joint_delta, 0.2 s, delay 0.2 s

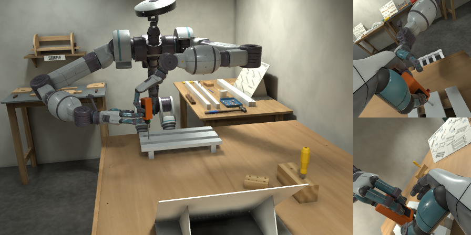R joints 54 68 -48 112 157 -39 -11, 564 -154 998, -40 91 -12, 91 41 0, 76, tips 21 10 153, 30 106 155, 6 106 155. L joints 113 35 -88 121 85 -55 8, 543 -95 1022, -3 1 -100, -19 98 2, 32, tips 37 -31 152, 28 -88 155, 6 -79 152. Torso joints 453. Base. Camera 2153 -198 1496, -94 15 -31, 16 99 -3

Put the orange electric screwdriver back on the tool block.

R491493509506486506511499t500500500i500500500m500500500 L498499497498501500493485t496462487i501529491m500509497 B500500500
